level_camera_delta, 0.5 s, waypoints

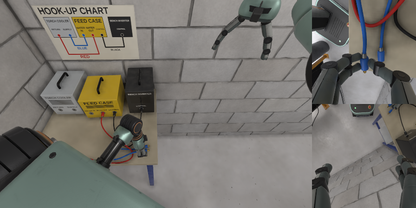R 268 232 426, 0 100 0, -88 0 47, 126, tips 0 -75 146, 12 74 147, -12 74 147. L -66 725 291, 15 99 -7, -8 9 99, 11, tips 0 15 144, 12 -13 146, -12 -12 146. Base. Camera 1603, 0 76 64, 100 0 0

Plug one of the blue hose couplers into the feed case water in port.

R500501502500500500500 L492477555500500500489t500482492i500514494m500515494 B500500500
